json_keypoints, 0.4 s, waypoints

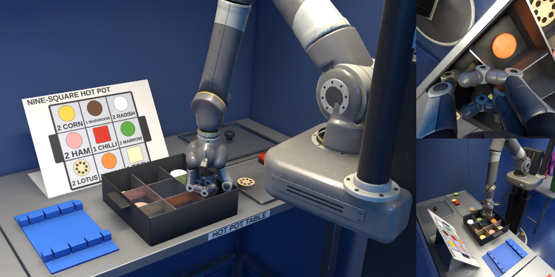R 469 -27 48, 4 3 -100, 84 54 4, 53, tips 0 -68 183, 30 -26 118, 0 8 189, -30 -26 118. Base. Camera -329 878 725, 61 -70 -38, -75 -67 3
{"arm": {"points": [465.2, -29.7, 168.2, 438.9, -46.4, 46.7, 500.0, -6.8, 49.9], "thumb": [0.0, -68.2, 182.6], "index": [30.3, -26.3, 118.2], "middle": [0.0, 8.1, 188.8], "ring": [-30.3, -26.1, 117.6]}, "base": [0.0, 0.0, 0.000]}

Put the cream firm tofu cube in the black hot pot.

{"arm": {"points": [465.2, -29.5, 168.1, 438.1, -46.6, 46.6, 501.0, -5.9, 49.9], "thumb": [0.0, -74.4, 181.0], "index": [31.3, -26.2, 118.5], "middle": [0.0, 8.4, 188.6], "ring": [-30.3, -25.7, 118.1]}}
